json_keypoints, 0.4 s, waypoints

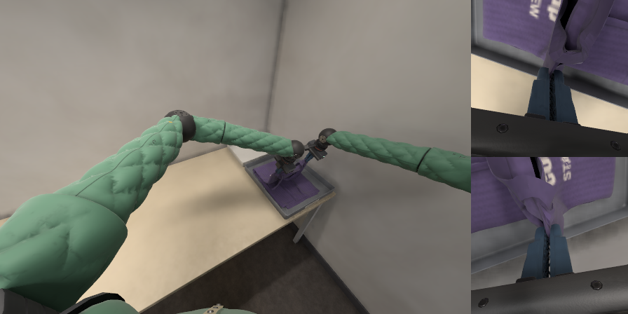R 924 -335 176, 24 17 -96, 78 56 29, 4. L 797 -151 177, 25 16 -96, -78 -55 -29, 3. Base. Camera 152 5 825, 75 10 -66, 13 -99 -1
{"right": {"points": [895.3, -355.5, 290.7, 914.5, -341.9, 172.5, 933.1, -328.7, 179.4]}, "left": {"points": [767.3, -170.1, 291.2, 787.7, -157.0, 173.1, 805.8, -144.3, 179.9]}, "base": [0.0, 0.0, 0.000]}

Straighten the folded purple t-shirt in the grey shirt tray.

{"right": {"points": [969.1, -302.3, 388.7, 990.1, -288.3, 270.9, 1006.4, -276.6, 277.0]}, "left": {"points": [841.5, -117.7, 389.5, 862.8, -103.8, 271.7, 879.1, -92.3, 277.9]}}
